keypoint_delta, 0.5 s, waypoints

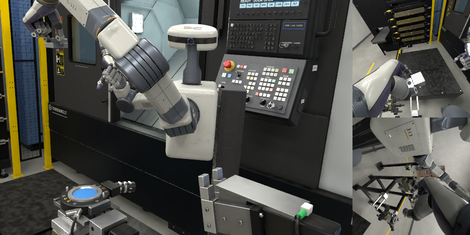R -280 196 1265, -38 77 -51, 81 2 -58, 32, tips 15 14 124, 15 79 125, 6 44 74, -10 40 66, -22 39 59. L -355 17 939, 19 90 40, 90 1 -44, 15, tips 17 -27 124, 17 -69 126, 6 -45 62, -10 -43 56, -22 -42 51. Camera 830, 1 24 97, 100 -5 0

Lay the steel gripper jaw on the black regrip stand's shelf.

R483499431520501477530501494t500500500i500500500m500500500r500500499l500500500 L567499412470500516493500496t504467486i504535485m500500500r500500500l501501501
